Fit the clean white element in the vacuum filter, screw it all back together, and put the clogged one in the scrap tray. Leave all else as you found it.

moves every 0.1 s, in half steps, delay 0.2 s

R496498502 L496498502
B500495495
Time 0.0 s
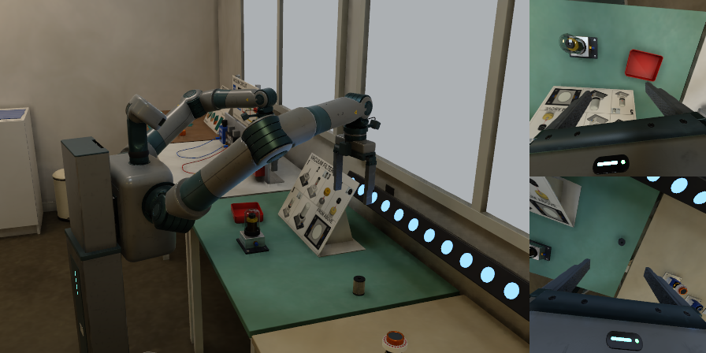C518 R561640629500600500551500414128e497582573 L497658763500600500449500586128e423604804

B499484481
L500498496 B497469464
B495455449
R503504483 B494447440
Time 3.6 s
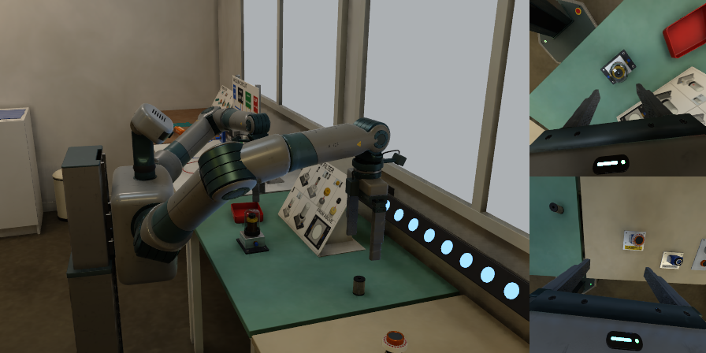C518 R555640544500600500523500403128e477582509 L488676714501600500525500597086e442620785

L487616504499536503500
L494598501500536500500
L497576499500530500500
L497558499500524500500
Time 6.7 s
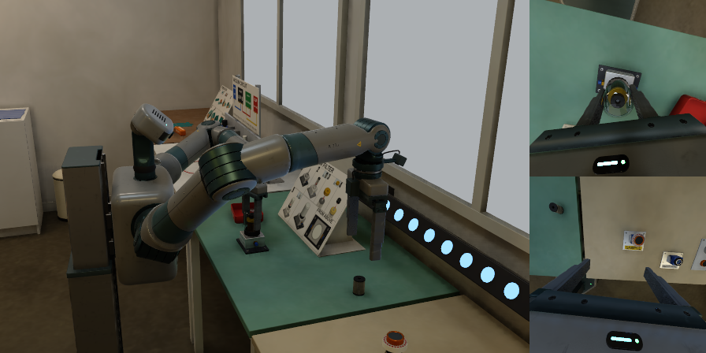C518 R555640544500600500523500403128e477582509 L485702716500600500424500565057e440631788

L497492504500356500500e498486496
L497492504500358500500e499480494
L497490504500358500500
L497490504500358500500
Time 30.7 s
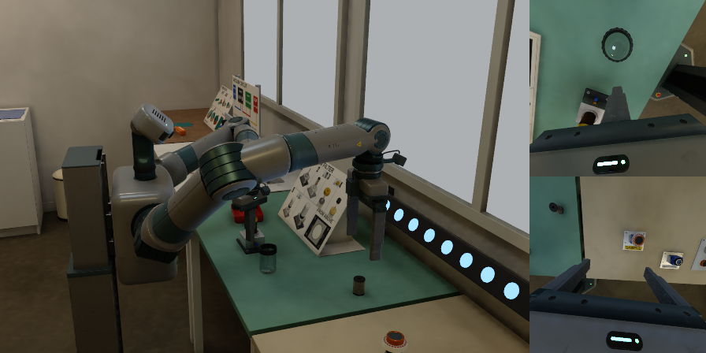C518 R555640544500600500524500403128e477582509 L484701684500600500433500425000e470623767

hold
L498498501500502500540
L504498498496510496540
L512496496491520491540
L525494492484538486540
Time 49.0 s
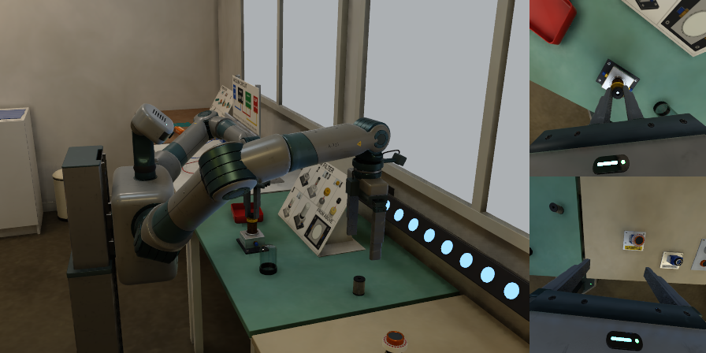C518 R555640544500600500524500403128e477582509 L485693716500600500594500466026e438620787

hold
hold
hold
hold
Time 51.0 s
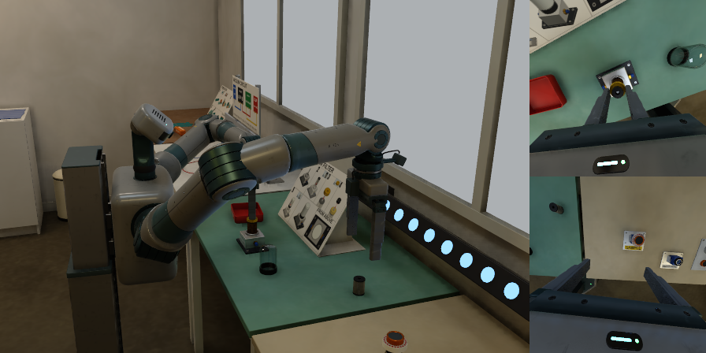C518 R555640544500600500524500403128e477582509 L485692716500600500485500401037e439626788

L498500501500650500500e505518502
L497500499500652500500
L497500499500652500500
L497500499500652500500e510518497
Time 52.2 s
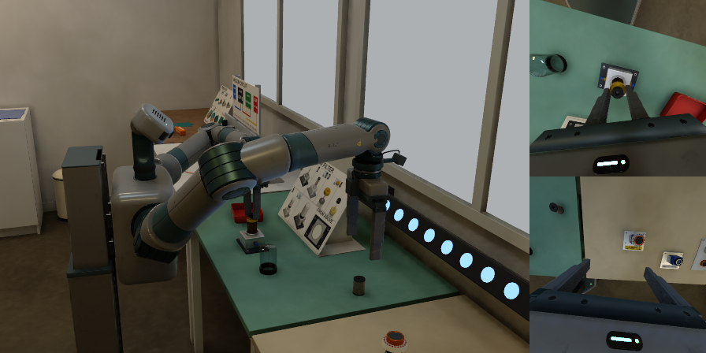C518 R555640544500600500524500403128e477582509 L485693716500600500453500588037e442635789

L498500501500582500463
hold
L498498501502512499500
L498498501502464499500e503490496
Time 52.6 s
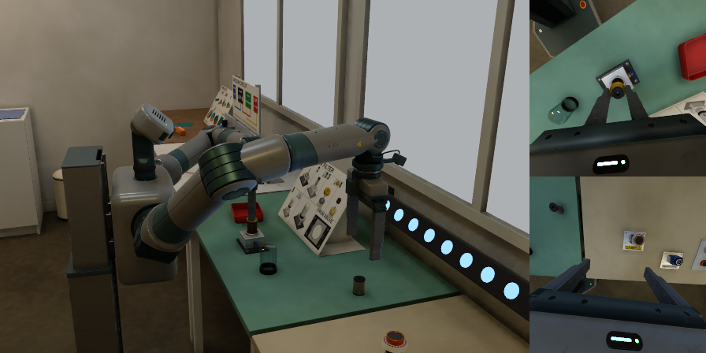C518 R555640544500600500524500403128e477582509 L485693716500600500515500599025e442637788

L498498501502416499500
L498496501500382500500
L498496501500364500500e498482496
L498496501500360500500
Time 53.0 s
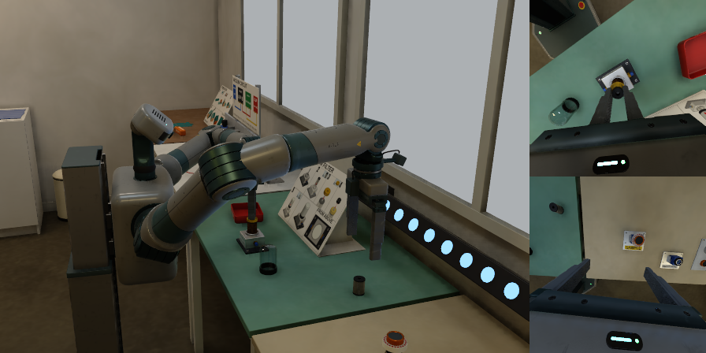C518 R555640544500600500524500403128e477582509 L485693716500600500491500600025e442636789

L498496501500358500500
L498494501501358502500e500480496
L498494501501356502500
L498494501501356502500
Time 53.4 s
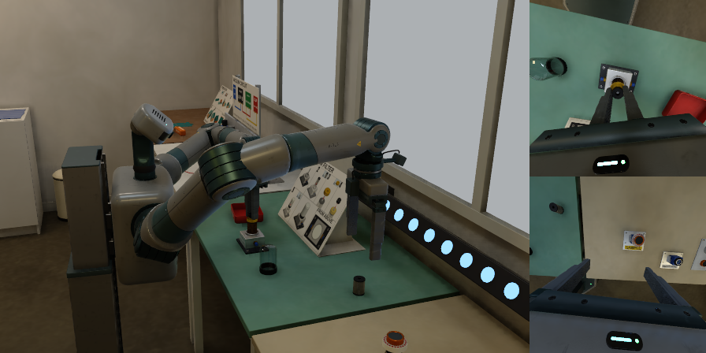C518 R555640544500600500524500403128e477582509 L485693716500600499425500566025e441634789

L498494501500356500500e498480496
L498492501500358500500
L498492501500358500500
L498492501500358500500e499478494
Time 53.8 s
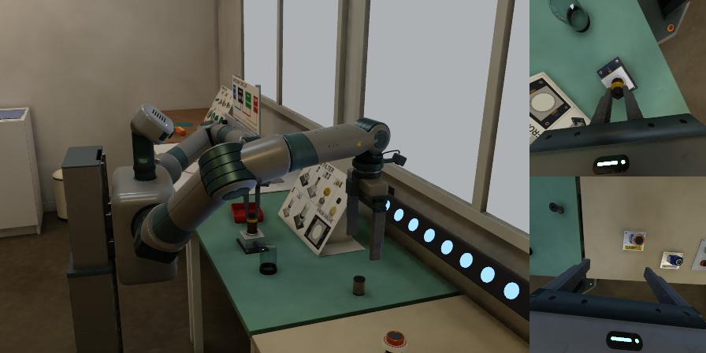C518 R555640544500600500524500403128e477582509 L485693716500600500400500493025e440631788

L498492501500356500500e497476495
L498490501500356500500e497476495
L498490501500356500500e499478494
L498490501500358500500e498480496
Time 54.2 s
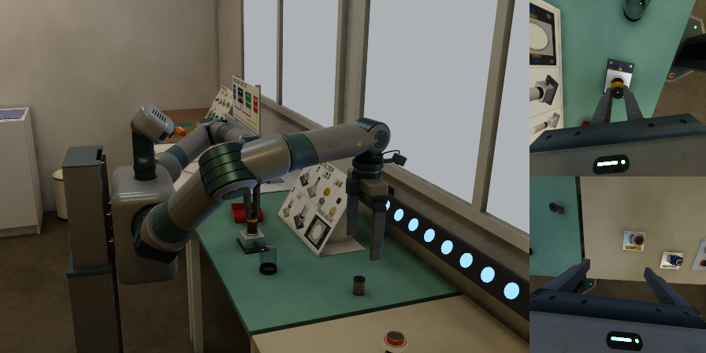C518 R555640544500600500523500403128e477582509 L485693716500600500434500425025e440628788

L498490501500358500500e498480496
L498490501500358500500e496480497
L498490501500356500500e497478495
L498490501500356500500e496478496
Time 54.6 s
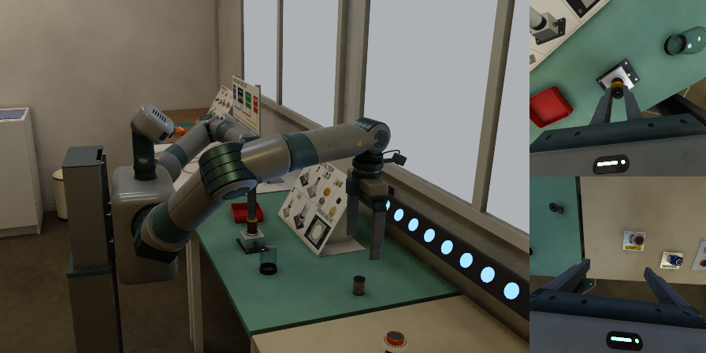C518 R555640544500600500524500403128e477582509 L485693716500600500516500401025e439625788

L498490501500356500500e496478496
L498490501500358500500e497478495
L498490501500358500500e497478495
L498490501500358500500e500478491
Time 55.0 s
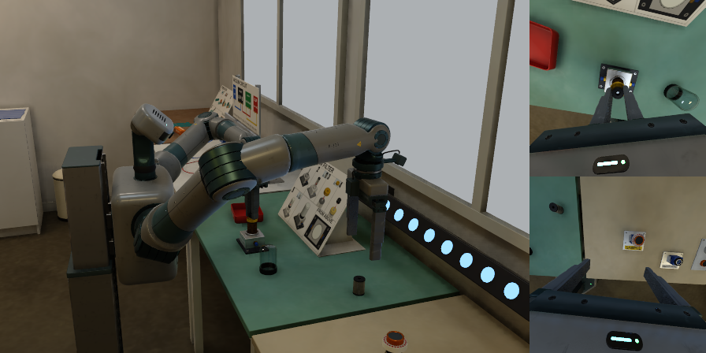C518 R555640544500600500523500403128e477582509 L485693716500600500576500435025e438622787

L498490501500364500500e498478492
L498490501500400500500e499484494
L498490501500442500500
hold
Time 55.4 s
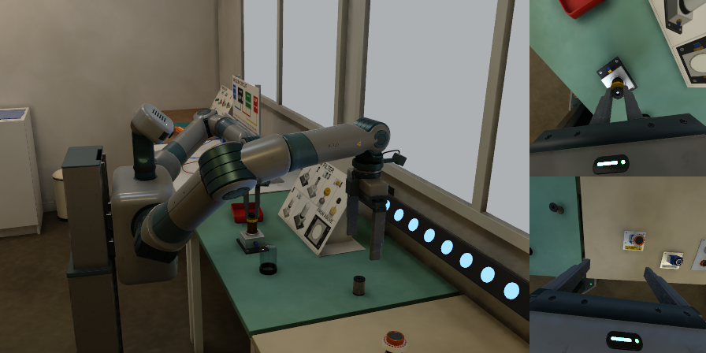C518 R555640544500600500523500403128e477582509 L485692716500600500599500511025e437619786

hold
hold
hold
L498490501500502500512
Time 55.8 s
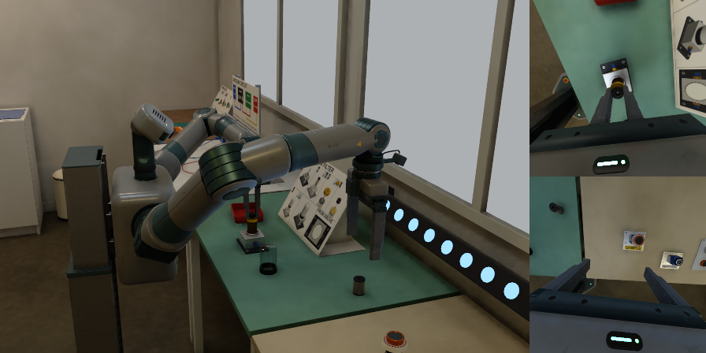C518 R555640544500600500523500403128e477582509 L485692716500600500598500522025e437618786

L498490501500510500500
L497490499500548500500
L497498499500592500500
L498502501500626500500e509520500
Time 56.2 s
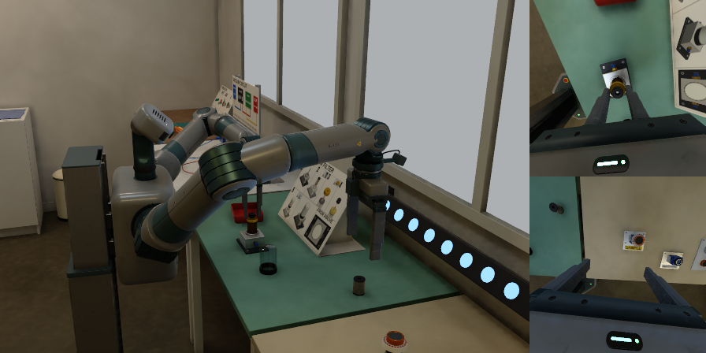C518 R555640544500600500524500403128e477582509 L485691716500600500598500519037e437618786

L498502501500644500500
L498500501500650500500
L497500499500652500500e508520503
L497500499500650500500
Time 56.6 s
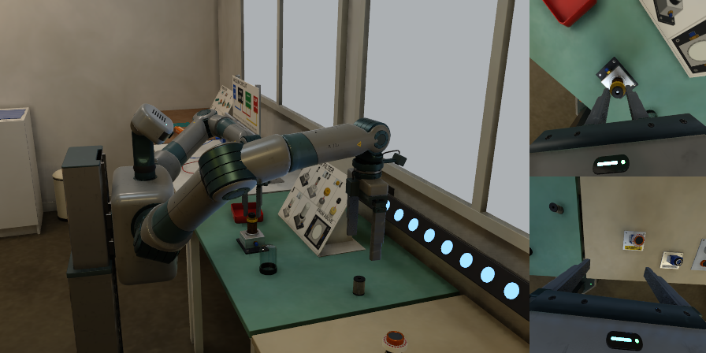C518 R555640544500600500524500403128e477582509 L485691716500600500589500455037e438622787

L497500499500650500500
L498500501500652500500e507518501
L498500501500652500500
L498498501499652498500
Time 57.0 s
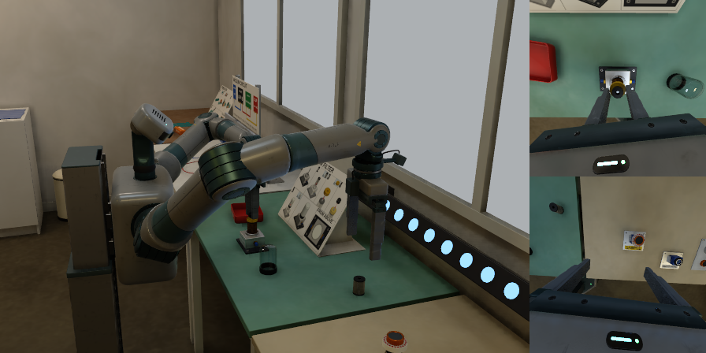C518 R555640544500600500524500403128e477582509 L485692716500600500527500404037e439625788

L497500499499652498500e504518503
L497500499500652500500
L497500499500652500500
L497500499500652500500
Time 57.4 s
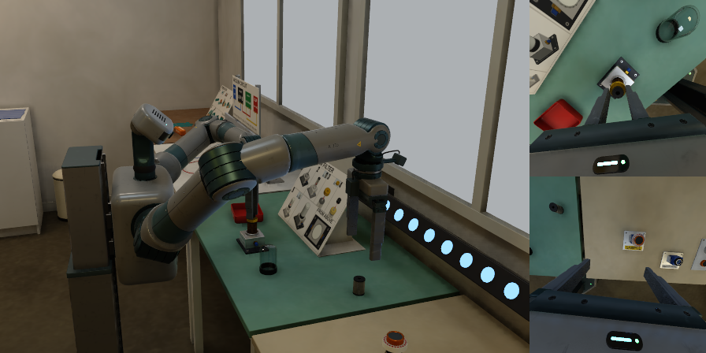C518 R555640544500600500524500403128e477582509 L485692716500600500446500416037e440628788

L498500501500650500500e505518502
L498500501500650500500
L498498501500650500500
L498498501500652500500e508516498
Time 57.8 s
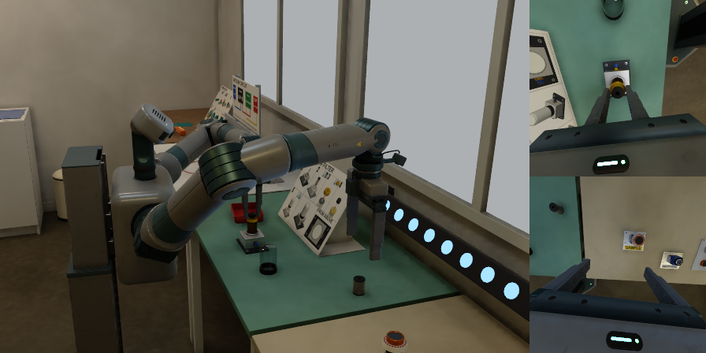C518 R555640544500600500524500403128e477582509 L485692716500600500400500493037e441631788

L498500501500652500500
L498500501500652500500
L497500499500652500500e508516498
L497500499500652500500
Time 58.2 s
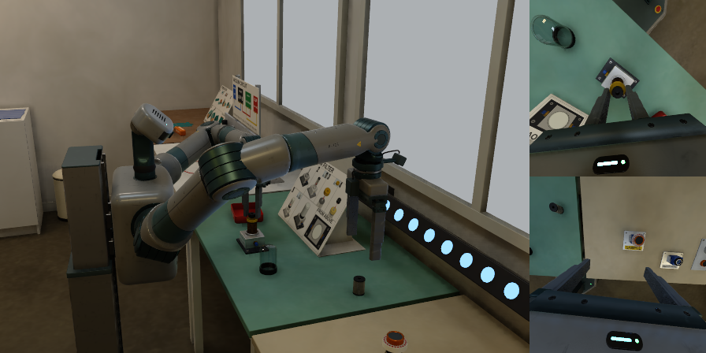C518 R555640544500600500524500403128e477582509 L485692716500600500421500561037e441634788

L497500499500646500500
L498498501500616500500
L498498501500582500463e505504497
hold
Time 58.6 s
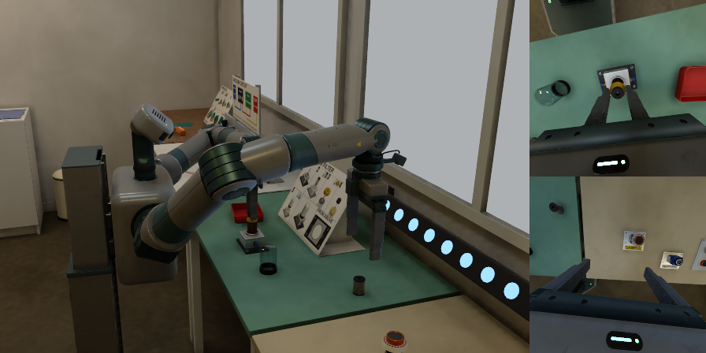C518 R555640544500600500523500403128e477582509 L485692716500600500491500600037e442637788

L498498501502514499500
L498498501502464499500
L498498501502416499500
L498496501500380500500
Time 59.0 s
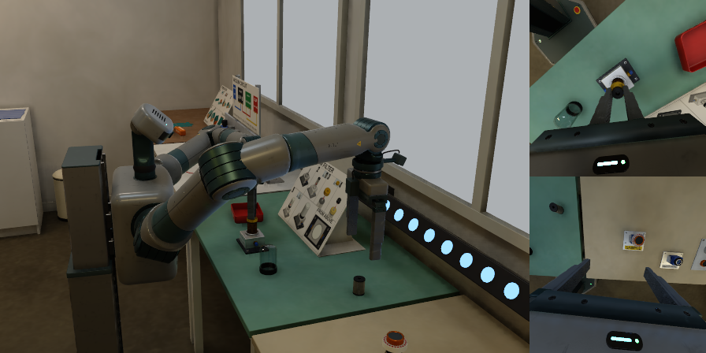C518 R555640544500600500524500403128e477582509 L485692716500600500515500599026e442636788

L498496501500364500500e496486500
L498496501500360500500
L498496501500358500500e495478498
L498494501500358500500
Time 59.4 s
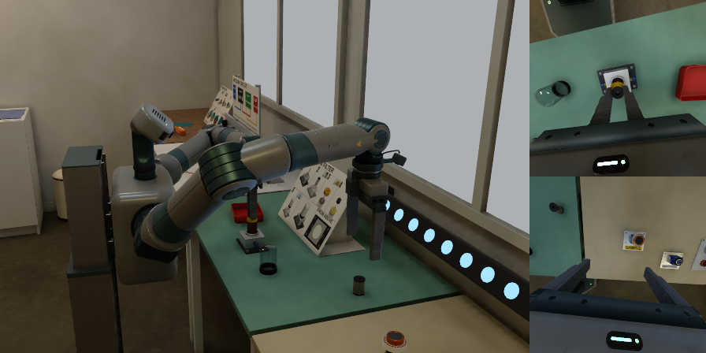C518 R555640544500600500523500403128e477582509 L485692716500600500455500589026e442635788

L498494501500358500500
L498494501500358500500e496480497
L498494501500356500500
L498492501500356500500
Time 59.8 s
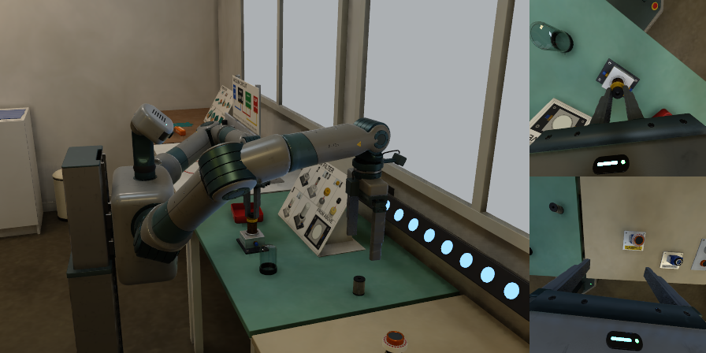C518 R555640544500600500523500403128e477582509 L485692716500600499405500532026e441632788

L498492501500356500500e498480496
L498492501500358500500e496478497
L498492501500358500500e497474495
L498490501500358500500
